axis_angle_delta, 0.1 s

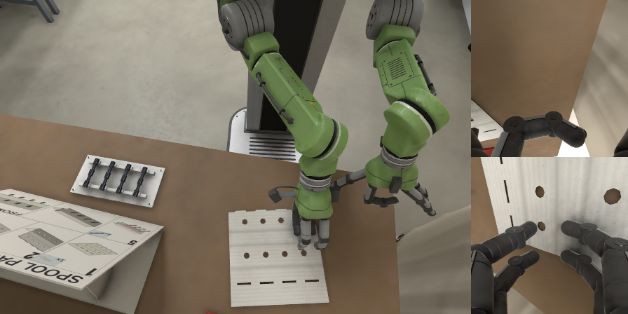R 588 24 31, 53 6 -85, -84 -10 -53, 24, tips 18 -20 147, 18 20 147, -18 20 147, -18 -20 147. L 505 181 53, 29 10 -95, 10 99 14, 126, tips 18 99 131, 18 -103 128, -18 22 97, -18 103 128. Base. Camera 730 -121 692, -45 -4 -89, -7 100 -1

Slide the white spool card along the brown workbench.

right position: -0.5 -0.1 -1.0; rotation: 0.35 -0.94 -0.02 0.6; gripper: 2.4; index: 0.0 0.0 0.0; middle: 0.0 0.0 0.0; ring: 0.0 0.0 0.0
left position: 0.0 0.0 0.0; thumb: 0.0 0.0 0.0; index: 0.0 0.0 0.0; middle: 0.0 0.0 0.0; ring: 0.0 0.0 0.0
base: 0.0 0.0 0.0
